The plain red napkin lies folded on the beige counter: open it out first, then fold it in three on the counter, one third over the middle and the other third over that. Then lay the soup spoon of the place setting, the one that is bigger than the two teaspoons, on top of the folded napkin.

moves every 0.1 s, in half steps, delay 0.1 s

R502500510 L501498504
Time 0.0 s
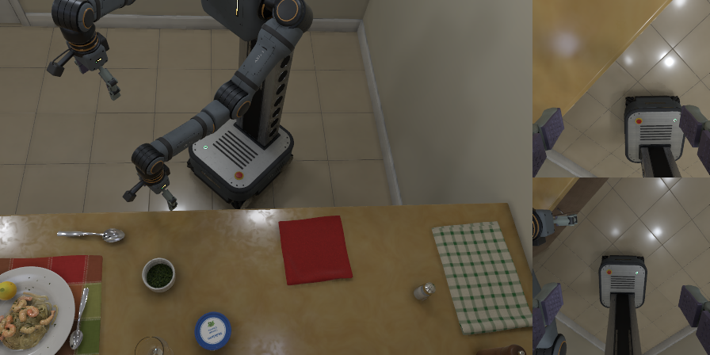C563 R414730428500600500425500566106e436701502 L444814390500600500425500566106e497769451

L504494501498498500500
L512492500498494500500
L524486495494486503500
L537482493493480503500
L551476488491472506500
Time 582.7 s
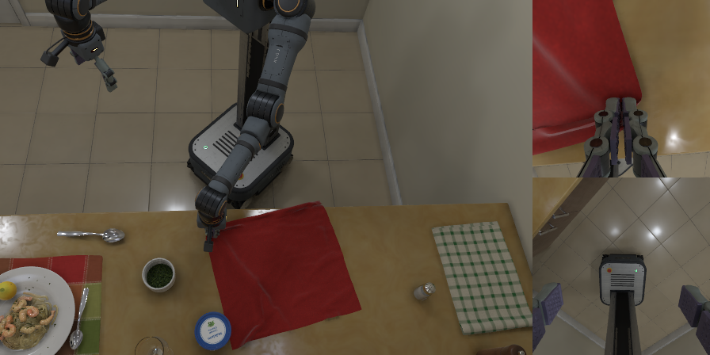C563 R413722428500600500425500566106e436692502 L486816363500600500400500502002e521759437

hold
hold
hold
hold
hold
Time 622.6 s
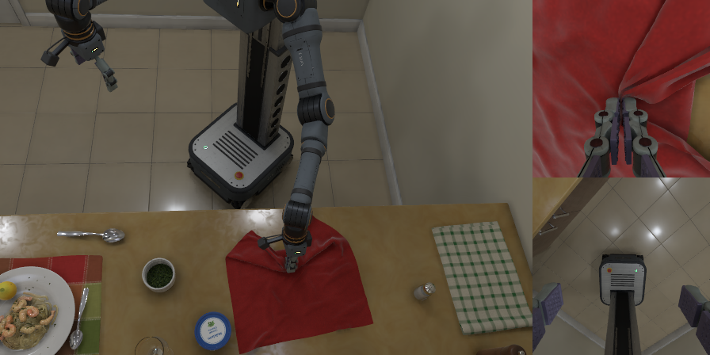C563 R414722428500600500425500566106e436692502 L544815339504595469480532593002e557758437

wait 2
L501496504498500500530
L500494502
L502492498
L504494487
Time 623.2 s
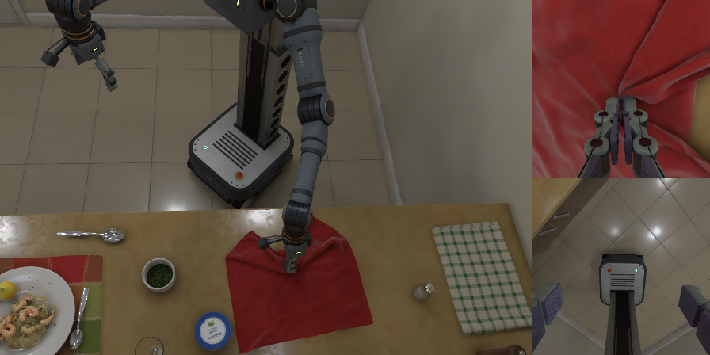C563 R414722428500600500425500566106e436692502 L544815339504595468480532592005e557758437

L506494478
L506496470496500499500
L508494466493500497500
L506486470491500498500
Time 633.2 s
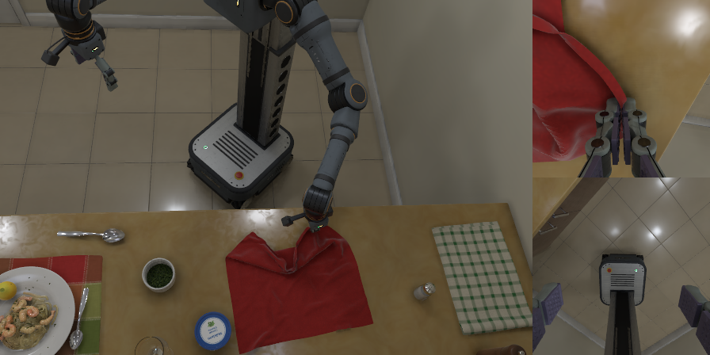C563 R414722429500600500425500566106e436692502 L563819371514599505470500595003e579753446

hold
hold
hold
hold
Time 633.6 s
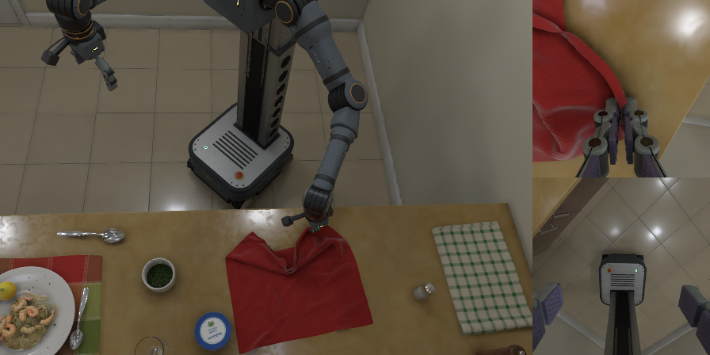C563 R414722428500600500425500566106e436692502 L563819371514599505470500595003e579753446

hold
hold
hold
hold
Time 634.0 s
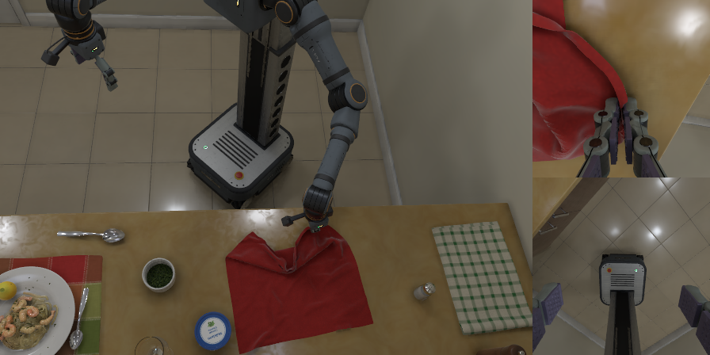C563 R414722429500600500425500566106e436692502 L563819371514599505470500595003e579753446

hold
hold
hold
hold
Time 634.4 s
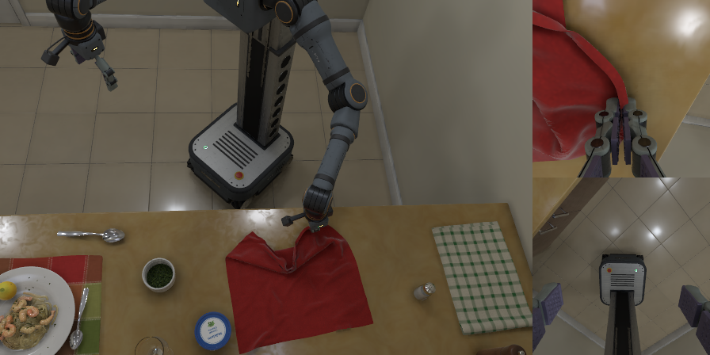C563 R414722429500600500425500566106e436692502 L563819371514599505470500595003e579753446

hold
hold
hold
hold
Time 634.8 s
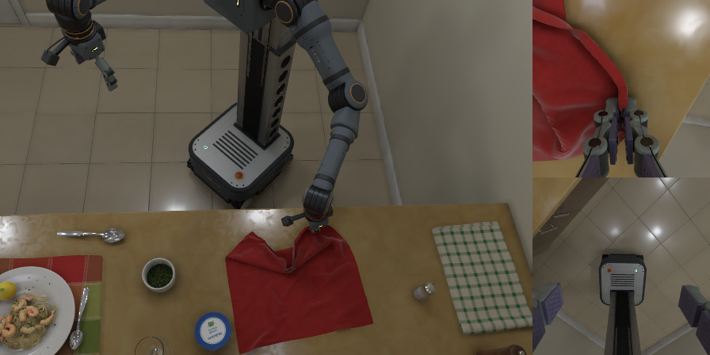C563 R414722429500600500425500566106e436692502 L563819371514599505470500595003e579753446

hold
hold
hold
hold
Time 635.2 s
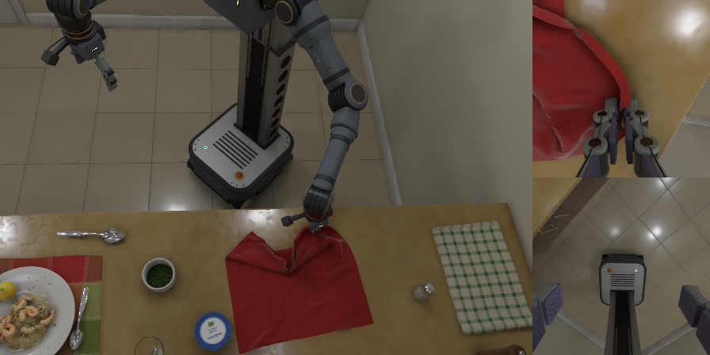C563 R414722429500600500425500566106e436692502 L563819371514599505470500595003e579753446

hold
hold
hold
hold
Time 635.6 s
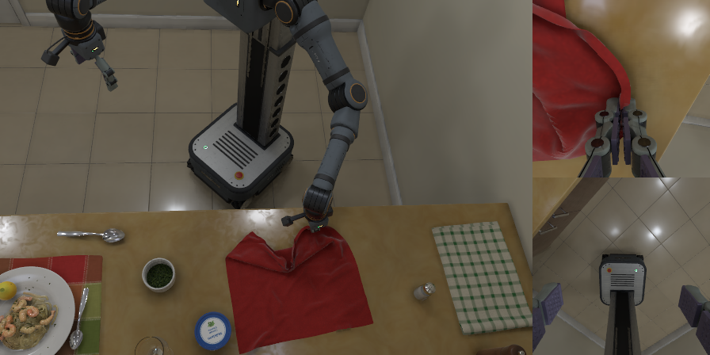C563 R414722429500600500425500566106e436692502 L563819371514599505470500595003e579753446

hold
hold
hold
hold
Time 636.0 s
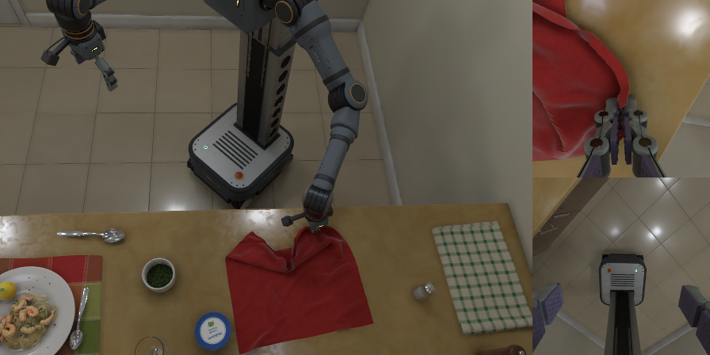C563 R414722429500600500425500566106e436692502 L563819371514599505470500595002e579753446

hold
hold
hold
L500496502
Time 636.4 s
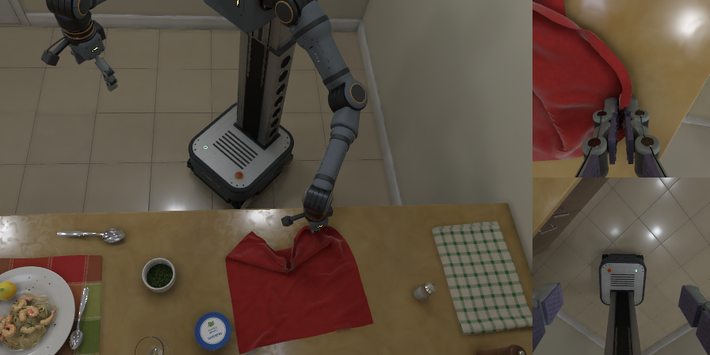C563 R414722429500600500425500566106e436692502 L563819371514599505470500595004e579753446

L502490500500498500500
L504478497500496500500
L505466493498494498500
L508454488496492499500
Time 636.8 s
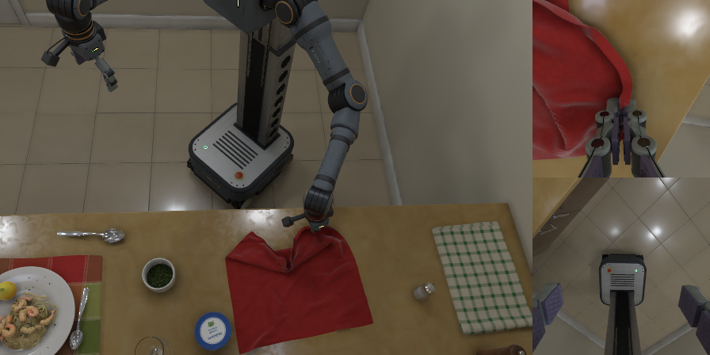C563 R414722428500600500425500566106e436692502 L563818371514599505468499595003e579752446

L511448486494488499500
L519446480492486500500
L522448475489482498500
L527452470489480498500
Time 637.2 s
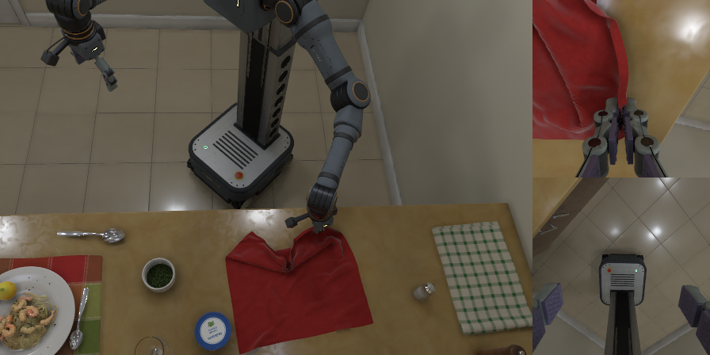C563 R414722428500600500425500566106e436692502 L565810368514599503463502593004e580749445

L529458470487478498500
L532462467485476499500
L532466467482474499500
L532470467482474499500
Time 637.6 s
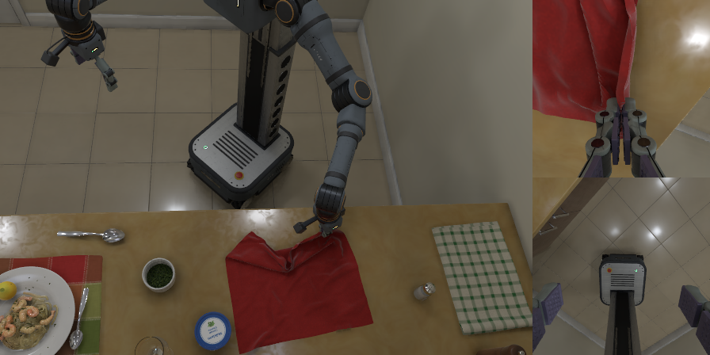C563 R414722428500600500425500566106e436692502 L569804362515599499453508588003e580746443

L529474470482478499500
L524480475486482501500
L519486482490486500500
hold
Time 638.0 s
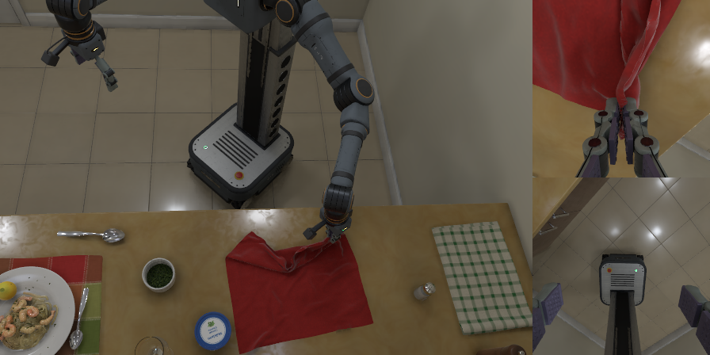C563 R414722428500600500425500566106e436692502 L574801357515599492443515581004e581744442

L508496498496494499500
hold
hold
hold
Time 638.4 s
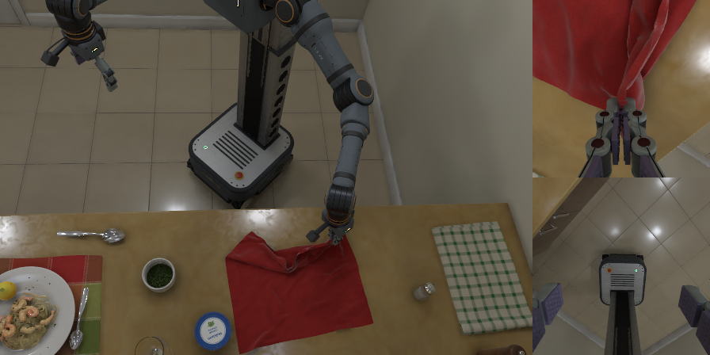C563 R414722428500600500425500566106e436692502 L575801356516598491440517578003e581744442

hold
hold
hold
hold
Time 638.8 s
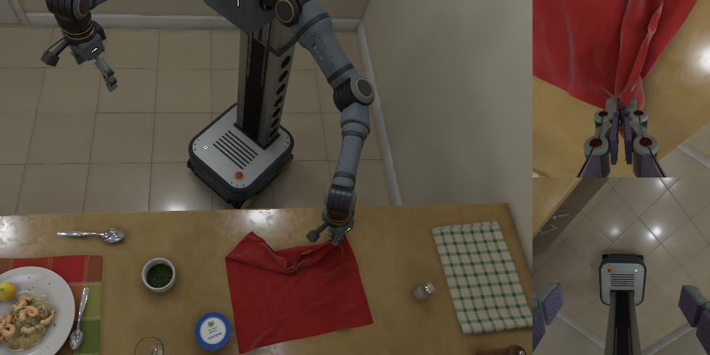C563 R414722428500600500425500566106e436692502 L575801356516598490440517578002e581743442

hold
hold
hold
hold
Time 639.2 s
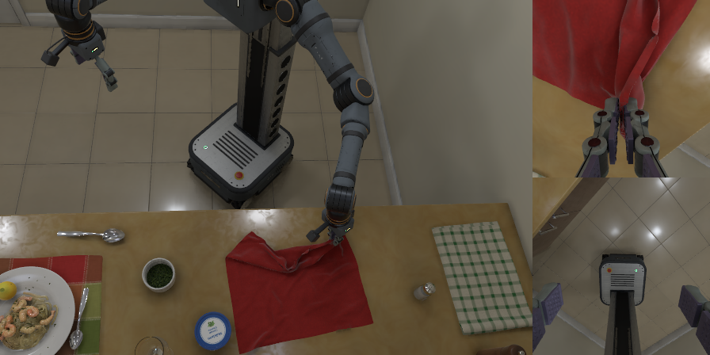C563 R414722428500600500425500566106e436692502 L575801356516598490440517578004e581743442

hold
hold
hold
hold
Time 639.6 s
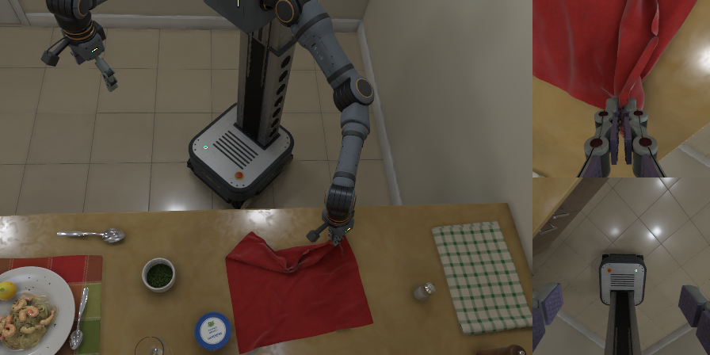C563 R414722428500600500425500566106e436692502 L575801356516598490440517578002e581743442

hold
hold
hold
hold
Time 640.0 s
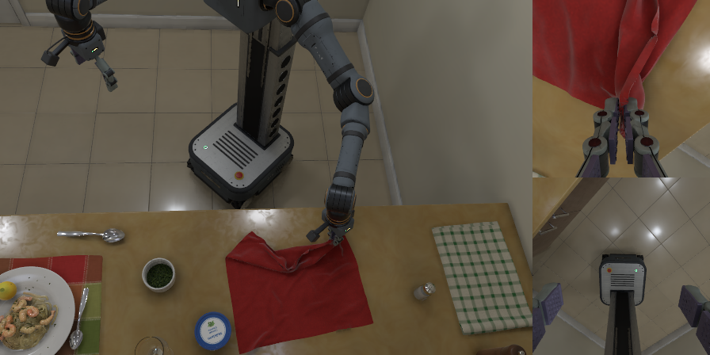C563 R414722428500600500425500566106e436692502 L575801356516598490440517578003e581743442

hold
hold
hold
hold
